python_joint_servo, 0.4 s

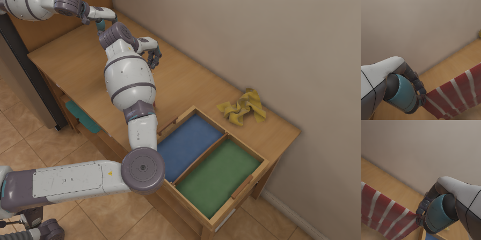R joints 115 40 -72 105 55 -86 60, 807 -104 298, 6 0 -100, 100 1 6, 0, tips 21 52 151, 28 70 154, 6 67 153. L joints 125 46 -84 106 61 -78 62, 807 145 300, 6 0 -100, -100 0 -6, 0, tips 22 -52 151, 30 -69 154, 6 -67 152. Torso joints 410. Base. Camera 292 -819 1114, 41 42 -81, 71 -70 -1
right.servo_j([2.009, 0.706, -1.257, 1.841, 0.963, -1.500, 1.056])
right.gripper.move(0.000)
right.move_thumb(0.021, 0.052, 0.151)
right.move_index(0.028, 0.070, 0.154)
right.move_middle(0.006, 0.067, 0.153)
left.servo_j([2.177, 0.799, -1.471, 1.850, 1.065, -1.366, 1.085])
left.gripper.move(0.000)
left.move_thumb(0.022, -0.052, 0.151)
left.move_index(0.030, -0.069, 0.154)
left.move_middle(0.006, -0.067, 0.152)
torso.move(0.410)
base.move(0.000, 0.000, 0.000)

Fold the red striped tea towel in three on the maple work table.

right.servo_j([2.027, 0.703, -1.263, 1.825, 0.985, -1.505, 1.046])
right.move_thumb(0.025, 0.076, 0.140)
right.move_index(0.029, 0.052, 0.147)
right.move_middle(0.006, 0.059, 0.149)
left.servo_j([2.194, 0.797, -1.477, 1.841, 1.080, -1.369, 1.078])
left.move_thumb(0.024, -0.069, 0.144)
left.move_index(0.029, -0.055, 0.149)
left.move_middle(0.006, -0.064, 0.151)
torso.move(0.412)
